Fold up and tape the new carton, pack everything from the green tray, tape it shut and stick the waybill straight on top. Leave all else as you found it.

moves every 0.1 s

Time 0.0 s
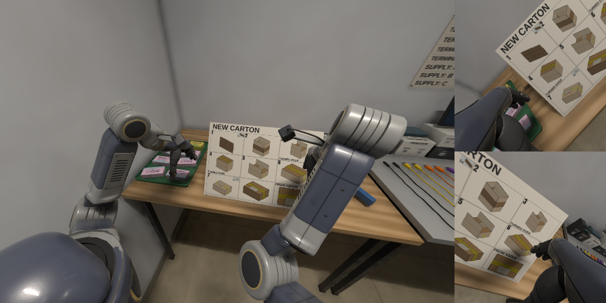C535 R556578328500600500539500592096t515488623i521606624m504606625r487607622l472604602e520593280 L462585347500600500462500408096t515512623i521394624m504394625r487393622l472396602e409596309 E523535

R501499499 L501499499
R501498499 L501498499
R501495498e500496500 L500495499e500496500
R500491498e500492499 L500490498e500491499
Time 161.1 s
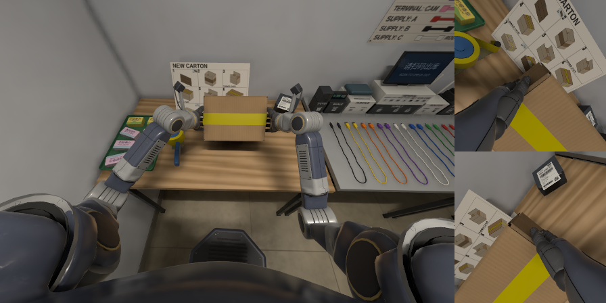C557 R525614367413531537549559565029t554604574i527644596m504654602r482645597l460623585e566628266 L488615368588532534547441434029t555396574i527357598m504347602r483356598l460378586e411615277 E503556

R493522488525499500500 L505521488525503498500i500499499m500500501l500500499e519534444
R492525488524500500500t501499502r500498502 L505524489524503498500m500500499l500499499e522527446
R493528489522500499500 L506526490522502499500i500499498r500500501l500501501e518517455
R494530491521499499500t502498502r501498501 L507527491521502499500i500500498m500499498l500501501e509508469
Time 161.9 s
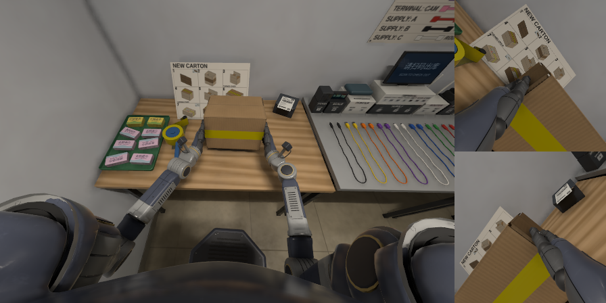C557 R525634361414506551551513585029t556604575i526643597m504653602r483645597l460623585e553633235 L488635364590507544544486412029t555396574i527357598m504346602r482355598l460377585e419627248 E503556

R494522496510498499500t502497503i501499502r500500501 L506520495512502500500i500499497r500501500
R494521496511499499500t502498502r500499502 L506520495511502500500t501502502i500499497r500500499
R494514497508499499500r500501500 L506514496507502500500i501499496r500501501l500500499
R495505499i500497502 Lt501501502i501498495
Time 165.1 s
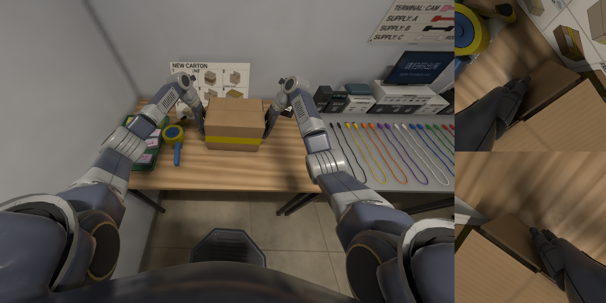C557 R528632381412547505546589498028t555604574i526643596m504651605r483645597l460623585e570598301 L487632383588547495547412498029t556396574i527356596m504347603r483358601l460378585e426589310 E503556

R489499499 L510499498t501500500m500498497
R491498498502500500500m500502497 L508497498502500500500m500498497
R492493496508499500500m500502497 L507492495508500499500t501501500m500500499
R493487493514499499500t501500500m500502497 L506487491514500498500r500499498
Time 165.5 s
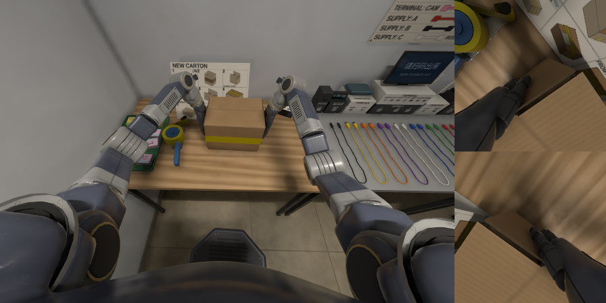C557 R526630380412547507547588502028t555604574i526643596m504652604r483645597l460623585e570601300 L488631382588548498548412495030t556396574i527356596m505346602r483355598l460377585e425590309 E503556

R493485490517498499500e509520481 L507484488517500498500t500500501
R493485488519497500500t501499500m500502496 L507484486519500498500t500500501
R494487488521497500500t498500500m501502496 L507486486521500498500t499500501r499499497e480519477
R494490487522498499500t496501501m501502496 L507489485522500498500t501500500m499499498r499499497e483520475
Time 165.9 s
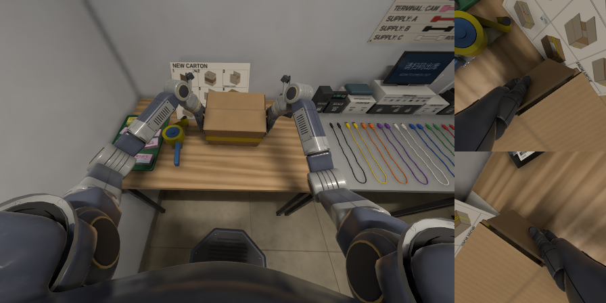C557 R526624377412544519548584526030t558603574i526643596m504653603r483645597l460623585e574611290 L489625379588546513547417472029t555396575i527356596m504347603r482355598l460377585e415598300 E503556

R494494486523498499500t493502501m501502496 L507493483523500498500t501501500r500499497e487525470
R494498486524497499500t498501501m501502495 L507497482524500498500r500498496e492529466
R494503485524497499500t500499500m501503494 L507501482525500499500t499500500m500499497r500498495e498532462
R495506485525497499500t504498500m500503494 L508505482525500499500t495498500m501499496r500497494e504534457
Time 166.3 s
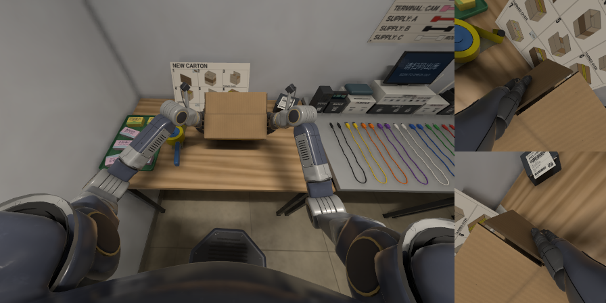C557 R526623372412536531548569554029t553605575i526643596m505654600r483645597l460623585e573623273 L489624373588537529547431445031t557397574i527356596m503346602r482354597l460377585e411610284 E503556

R495509485526497500500t504498500m500500501 L507509482525500499500m501497494r500497496e510535452
R494512486525498500500m499498504r500499502 L507512482525499500500t499500500m501500500r500501502e518534448
R494514487525498499500t504498500r500499502 L507514483525499500500t504502500
R495516487524498499500t504498500i500500501 L507516484524500500500t504502501m500503504
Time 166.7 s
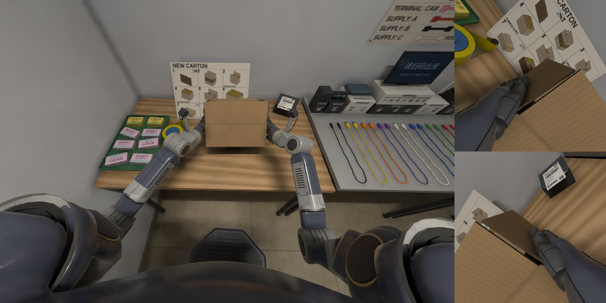C557 R527628368411523540546545577030t554604574i526643596m504654601r483645597l460623585e565632252 L489629368588523542548455425029t552395574i527356596m505345600r482354596l460377585e417625261 E503556

R494519489522498499500t505498500r499499501 L508519487522500501500t502501501m500501502
R494521491520498500500t506498500 L508520489520499501500t501501501
R494522491518499500500t506498500i501500500m500499501 L509520489518499501500t502501501
R495523491516499500500i500499500l500499500 L509520490517499501500t503501500
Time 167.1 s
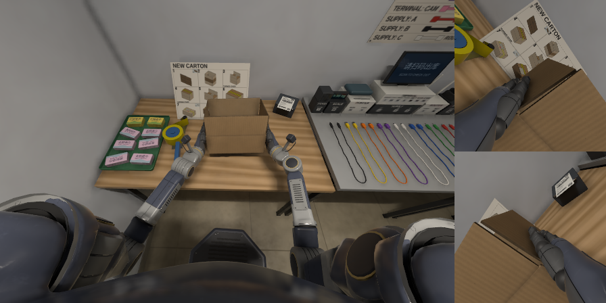C557 R527636364410509543544520588032t559602574i527644596m504654601r482645597l460623585e557633241 L489637364587510548549479416030t554396575i527356596m505346602r482355597l460377585e426630246 E503556

R495522492515499499500t501500500 L509519490517500501500t503501500
R495522494515499499500 L509519491516500501500t502501500
R498517495512499500500t498501501m501499501l500501500 L506514494512500501500
R504508497t495502501l500500501 L501506496506500501500i499501501
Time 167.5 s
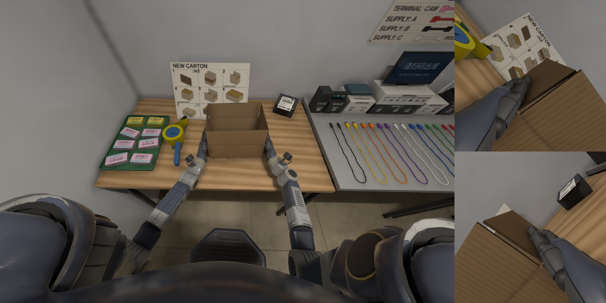C556 R528644362410500543543502590031t560602574i526643596m504653602r482645597l460623584e556633240 L490645361587500550550498413031t557396574i527356596m505346601r482355597l460377585e431631243 E503556

R508502499502500499500t496501501 L494500498m499501501
R513499500l500499501 L488498499
R513499500t498501500r501500500 L488498499t499499500
R506499499t499500500 Lt498499500
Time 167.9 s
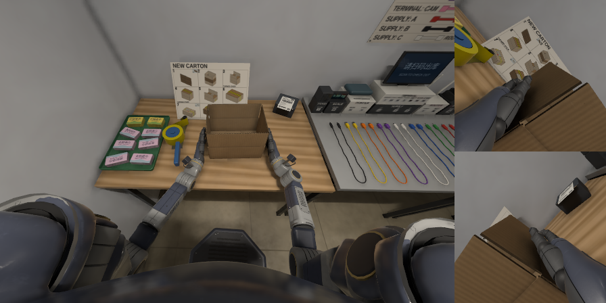C556 R532645362410499543543500590029t556604575i526643596m505653602r482644598l460623585e557633241 L486646361587500550550499413030t558397575i526357597m504347602r482355597l460377585e428631243 E503556

hold
Rr500501499 L500499499t500500499
Lt500500499
R504498499 L495494503501499503500t499500500
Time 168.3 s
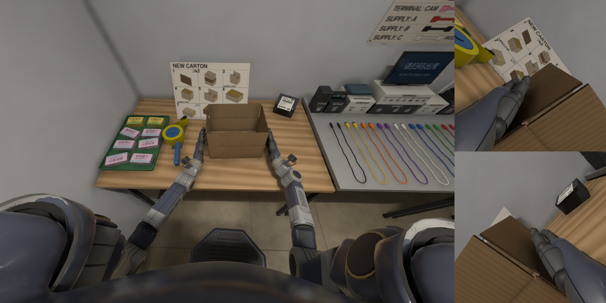C557 R532645362410500543543500590029t555604575i526643596m505653602r482645597l460623585e557633241 L486646361587500550550499413029t556396574i526357597m504347602r482355597l460377585e428630242 E503556

R511496499 L487485511501497508500t499500500
R516494499500501500500 L478477518501495513500
R516494497 L473472524502494518500
R515494494500502500500 L473470527502492522500
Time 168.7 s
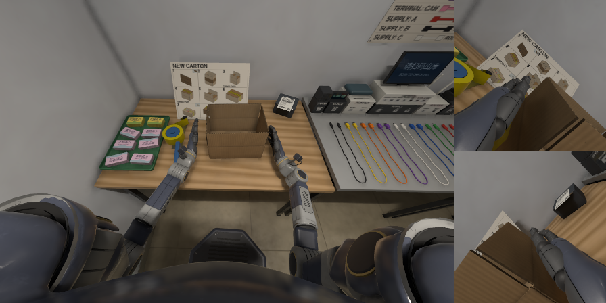C557 R538643362410500544544500590029t555604575i526643596m505653602r482645597l460623585e557633241 L477638369582515556555511417029t555396574i526357597m504347602r482355597l460377585e425630245 E503556

R514494490500503500500 L477472527502489523500
R516494486500504500500 L480475522501487523500e523505513
R519494483501504500500 L483479515499486524500e522504511
R520492481501505500500 L482482505497484524500e518504507
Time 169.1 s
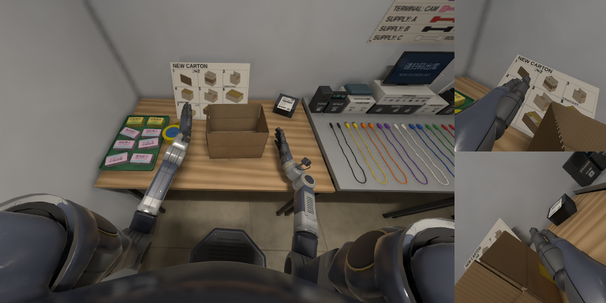C557 R545641357413500549549500587029t555604575i526643596m505653602r482645597l460623585e552633236 L467628380561541568560532427029t555396574i526357597m504347602r482355597l460377585e432631252 E503556

R521490479500506500500 L481487492494484522500e513503500
R522490477500506500500 L477492480491487520500e510502492
R523491477500505500500 L474499469486492519500
R524491477500505501500 L474506462483498516500
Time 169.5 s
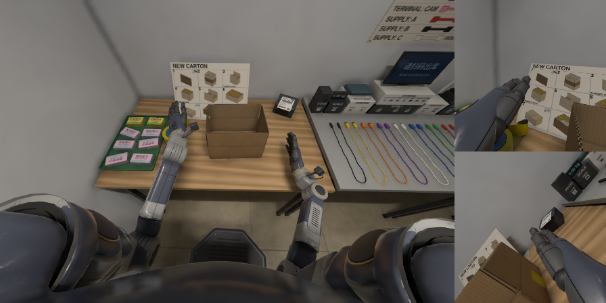C556 R556637348418500557557500582029t555604575i526643596m505653602r482645597l460623585e543632231 L456625372530566569562541433029t555396574i526357597m504347602r482355597l460377585e437633249 E503556

R524490478501506500500 L476510460482505514500
R523491478501506500500 L478512462481510513500
R523492478500506500500 L479512466481514512500
R523491478500506500500 L480512470483518512500
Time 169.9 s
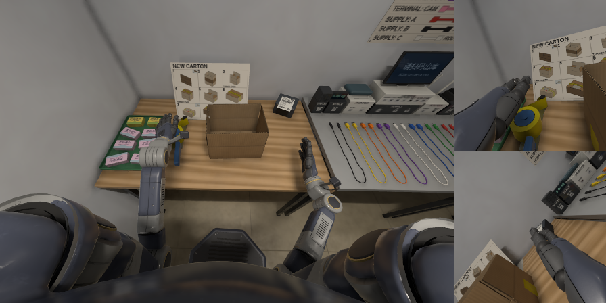C556 R566633339423500564564500577029t555604575i526643596m505653602r482645597l460623585e536630229 L445631355522587544545531416029t555396574i526357597m504347602r482355597l460377585e447633242 E503556

R523490478500505500500e488498502 L481512473484519512500
R523491478500505500500 L481512476484520512500
R524492478501506500500 L480512479484520511500
R521493479501505500500 L479511482484520511500
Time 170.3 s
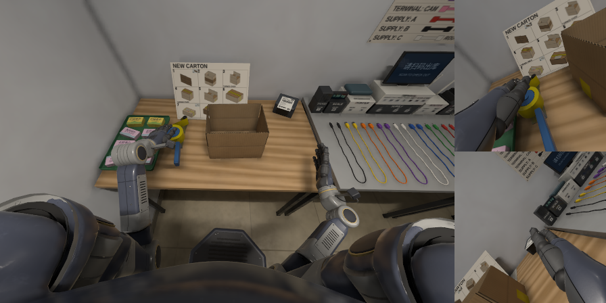C556 R577630329430500571571500570029t555604575i526643596m505653602r482645597l460623585e532629229 L436637344515598516513514402029t555396574i526357597m504347602r482355597l460377585e438633245 E503556

R518493482500504501500 L478510485485521512500
R516493484500504501500 L479508488487519510500e458487511
R515494486500504500500 L483505491490516508500e465487510
R511496490500503500500 L488502494493511505500
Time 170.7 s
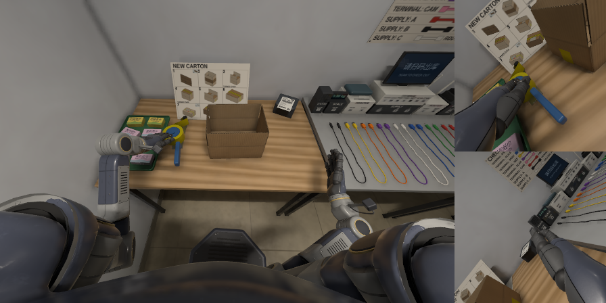C556 R585627323434500576576500566029t555604575i526643596m505653602r482645597l460623585e531629230 L427641337500600494484494401029t555396574i526357597m504347602r482355597l460377585e420628249 E503556

R505498495 L496500497
hold
hold
L500499499
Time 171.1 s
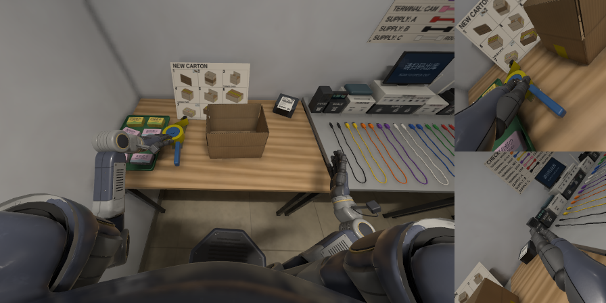C556 R586626322435500576576501565029t555604575i526643596m505653602r482645597l460623585e530629230 L426641337499600491480491402029t555396574i526357597m504347602r482355597l460377585e418627250 E503556

Lt503502501i500501502
Lt519519512i499509510m500506506r501503503
L500499499500500501500t522547530i497519518m500521516r502511511l502502504
Lt501576544i496528521m500530519r503517515l505507509
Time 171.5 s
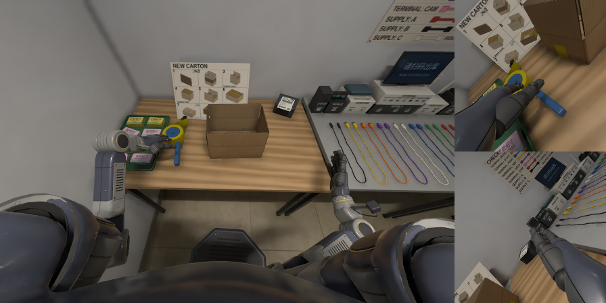C556 R586626322435500576576500565029t555604575i526643596m505653602r482645597l460623585e530629230 L426641337498600491480491402044t576424593i524369610m504360613r483361604l461378586e418627250 E503556

R501499499 Lt457591540i496527517m500539516r504532520l509514514
Lt441572522i497519510l510515513
Lt457539506i499510505r502519508
Lt482520497r501508503l503506504
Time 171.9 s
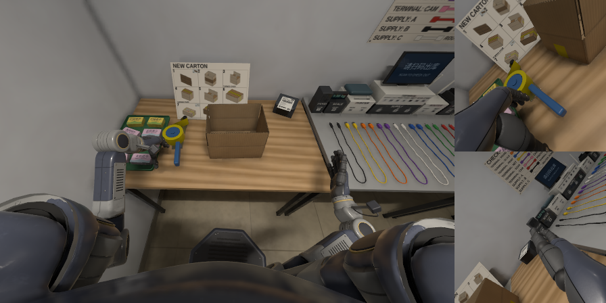C556 R586626322435500576576500565029t555604575i526643596m505653602r482645597l460623585e531629230 L426641337498600491480491402096t522506625i521393624m504393625r487391621l471394601e418627250 E503556

Lt492508497
R500500499 Lt494505498 B504502504
B514508515
Lt498501500 B527517528
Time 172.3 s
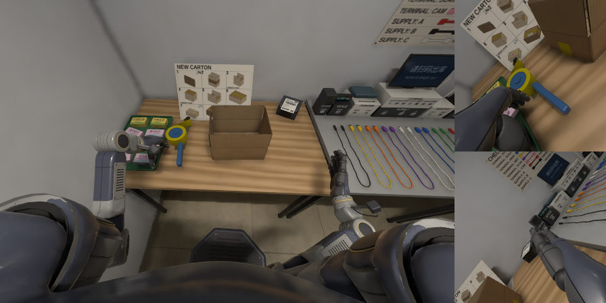C556 R586626322435499576576500565029t555604575i526643596m505653602r482645597l460623585e530629231 L425640338497600492480491402096t516512623i521394624m504393625r487393622l472396602e417627252 E503556

B537523539
B541526544
L498502502 B539525542
B531520533
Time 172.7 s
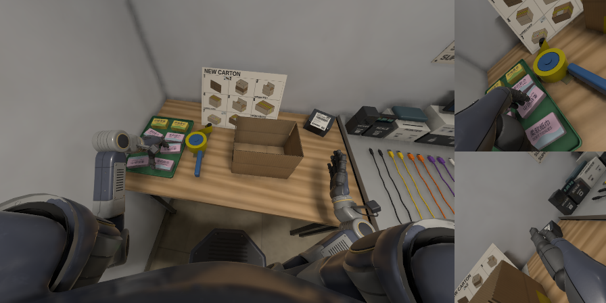C557 R586626321435500576576501565029t555604575i526643596m505653602r482645597l460623585e532629226 L426641336498600491480490402096t515512623i521394624m504393625r487393622l472396602e420626248 E503556

R502498494501500500500 B518511520
hold
hold
hold
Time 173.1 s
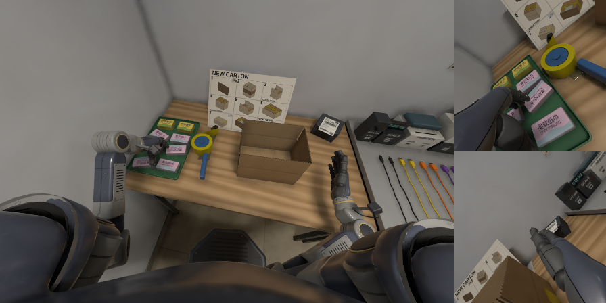C556 R586626321435499576576500565029t555604575i526643596m505653602r482645597l460623585e530629231 L426640336498600491480491402096t515512623i521394624m504393625r487393622l472396602e418627251 E503556

hold
hold
hold
hold
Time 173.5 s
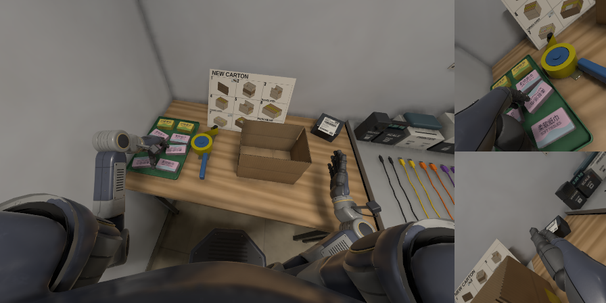C557 R586626321435500576576500565029t555604575i526643596m505653602r482645597l460623585e531629230 L426641337498600491480491402096t515512623i521394624m504393625r487393622l472396602e418627250 E503556

hold
hold
hold
L502521500495501501500t500493501i500512501m500508500r500507500l500505503
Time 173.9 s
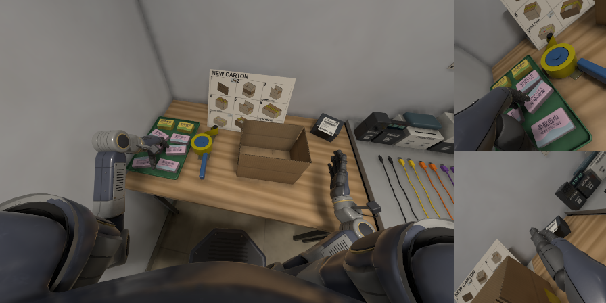C556 R586626321435500576576500565029t555604575i526643596m505653602r482645597l460623585e530629231 L426642337498600490480490403096t515512623i521394624m504393625r487394622l472396602e418627251 E503556

L504540500490502502500t500488501i500516501m500512500r500512500l501509505
L504540500492502502500t500488501i500514501m500512500
L502531500t499494500i500505500m500511500r500510500l501508503
L502523499t499494500i500502500m500505500r500504500l500504502
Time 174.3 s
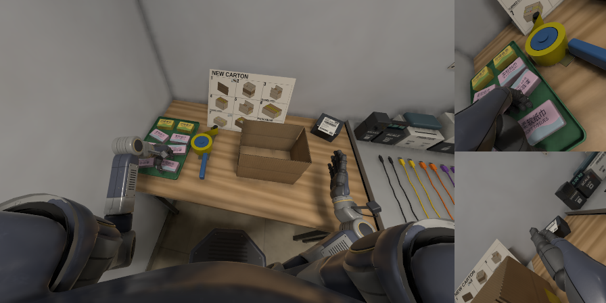C557 R586626321435500576576500565029t555604575i526643596m505653602r482645597l460623585e530629230 L427658336496598481478480404075t515500624i521410625m504408625r487407622l473407607e421628250 E503556

L502516498i500502500m500501500r500504500l500503501
L501509499t501485500i500507500m500502500
Lt500499500i500499500m500501500
hold
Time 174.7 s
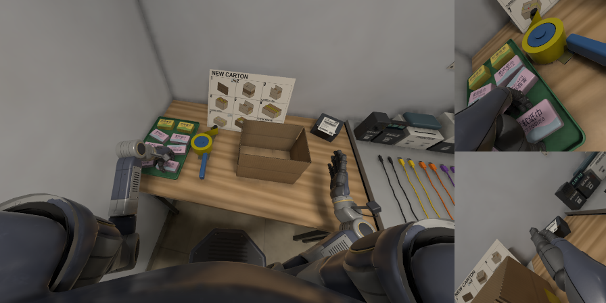C556 R586626322435500576576500565029t555604575i526643596m505653602r482645597l460623585e530629231 L427661337495598482478481404064t515491624i521414625m504411625r487410622l473408608e424629249 E503556

Ll500501501
Lt500496500i500504500m500504500r500503500l500507501
Lt500488500i500512500m500512500r500511500l500515501
Lr500511500l500511500
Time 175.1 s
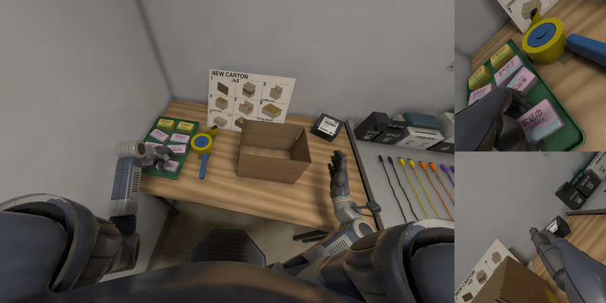C556 R586626322435500576576500565029t555604575i526643596m505653602r482645597l460623585e530629231 L427661337496598482478482404054t515488624i521419625m504418625r487416622l473420611e424629249 E503556

L500502498499500500500t500490500i500510500m500511500r500511500
Lt501490499i500503500m500501500r500505500
Lt502474495i499511498m500503499
Lt504459488i499519496m500507498r500506499
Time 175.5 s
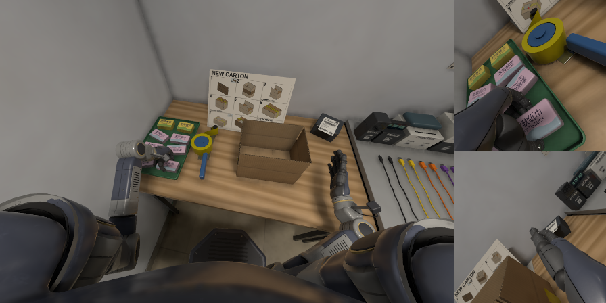C556 R586626321435500576576500565029t555604575i526643596m505653602r482645597l460623585e530629231 L427661337496598482478482404048t515484624i521421625m504421625r487422622l473421609e424629249 E503556

Lt503460487i499521495m500509497
Lt503459486i499525494m500513497l500504500
Li500526494m500514497
L500500498m501513497
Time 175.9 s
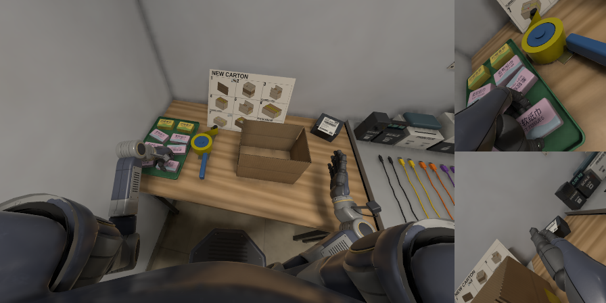C556 R586626322435500576576500565029t555604575i526643596m505653602r482645597l460623585e530629231 L427661337496598482478481404047t516483624i521421625m504421625r487422622l472424609e424629249 E503556

L500498498t502462488i500523495m501512498
L500495499t501466490i499520496m501511498r501506499
L500489499t500470492i499518497m500510498e491497503
L500482499t500473493i500516497m500509498r501505499e488495505
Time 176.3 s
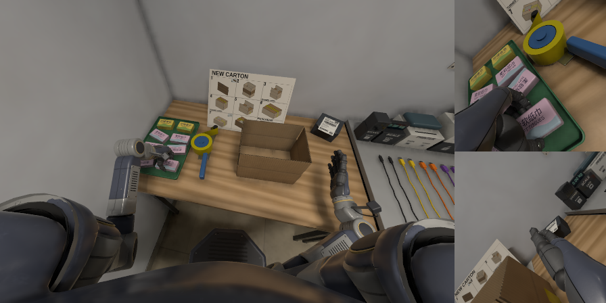C556 R586626321435500576576500565029t555604575i526643596m505653602r482645597l460623585e530629230 L427658336496598481478481404047t516483624i521421625m504421625r487422622l473424609e423629249 E503556

L500473499t499475494m500508498e485493508
L502465500500501500500t499476495i500516498r500504499e481491513
L507457500499507500500e473485521
L512450501498514501500t499473494
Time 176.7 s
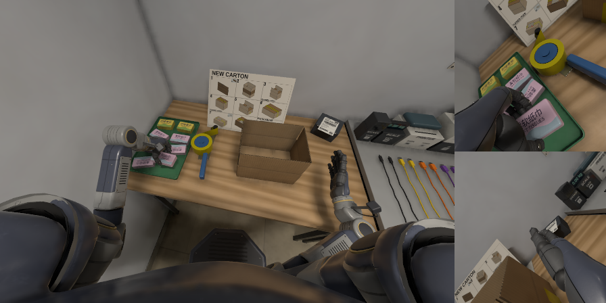C556 R586626321435500576576500565029t555604575i526643596m505653602r482645597l460623585e530629231 L429642337494598481471480406048t515485624i521422626m504422625r487423622l473425609e414625255 E503556

L521447503498519502500t500471493i499516497
L532448504498522503500t501468492i499517497m500508499
L545451506497524503500t501467491i500519496m500509498r501505499l500502500
L556457507497526503500t501466490e492457560
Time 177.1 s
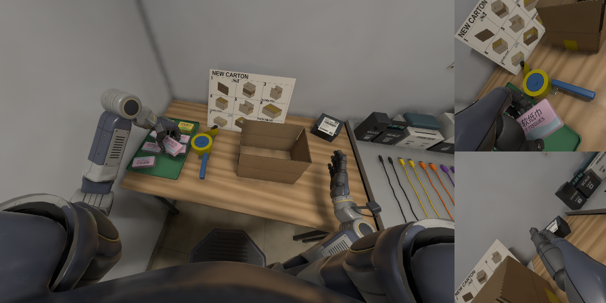C556 R586626321435500576576500565029t555604575i526643596m505653602r482645597l460623585e531629230 L445620340483597482442475423047t515484624i521422625m504422625r487423622l472425609e404611276 E503556

L566467507497527503500e502456559
L572477507497527502500t501466491e521463557
L576484506497527502500e537469553
L576487505497527503500t501468492i499518497e546472547
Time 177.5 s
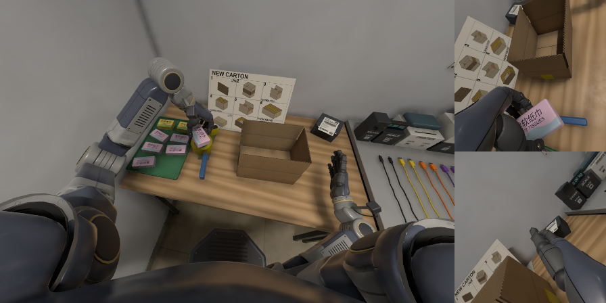C557 R586626321435500576576500565029t555604575i526643596m505653602r482645597l460623585e530629230 L476610343471595487417468454047t515484624i521422625m504422625r488423622l473425609e411594301 E503556

L573492506497527502500t500470492i499517497m501508498r500504500e552474540
L569497507498526502500t500472493i499516497e554477531
L566501506498524502500t500473493i500515497e556479523
L563503506498522502500t500473494e557479516
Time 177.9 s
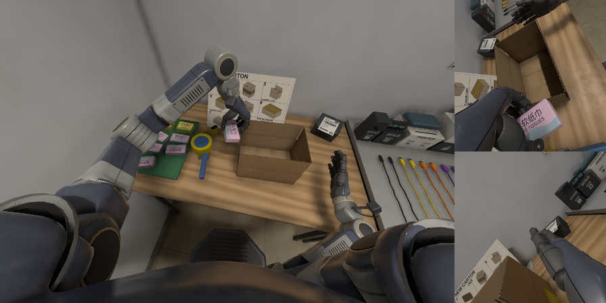C557 R586626321435500576576500565029t555604575i526643596m505653602r482645597l460623585e530629230 L506608347463593495408463490047t515484624i521422625m504422625r487423622l473425609e435582316 E503556

L556503506499520501500
L549502505499518501500t500472493i500516497
L540501505499512501500
L532500504500506500500t500471493r500505499
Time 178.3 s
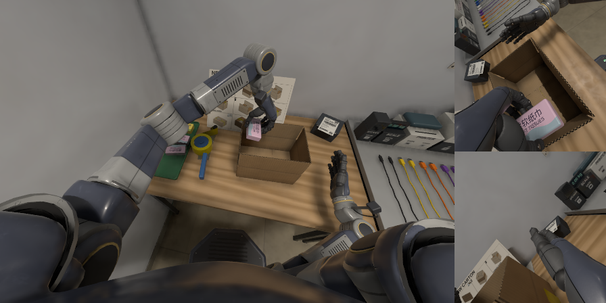C557 R586626321435500576576500565029t555604575i526643596m505653602r482645597l460623585e530629230 L527609350460592501409461512047t515484624i521422625m504422625r487423622l473425609e458574319 E503556

L517500502t501469492i499517497
hold
L498500500
hold
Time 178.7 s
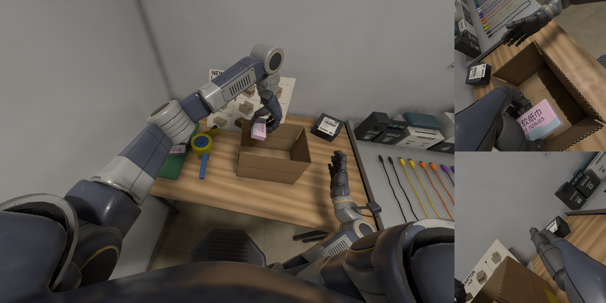C557 R586626321435500576576500565029t555604575i526643596m505653602r482645597l460623585e530629230 L530609350461592502409461513047t515484624i521422625m504422625r487423622l473425609e463572318 E503556

L499503499
L498514499
L497528499
L496544500e494521496
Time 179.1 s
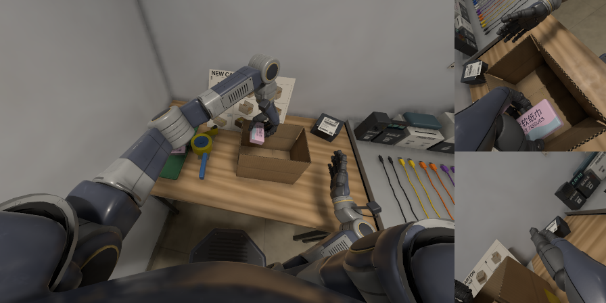C557 R586626321435500576576500565029t555604575i526643596m505653602r482645597l460623585e530629230 L529618350461592502409461513047t515484624i521422625m504422625r487423622l473425609e462576318 E503556

L496556500e494525494
L496562500e497527492
L496563500e500526490
L496555500
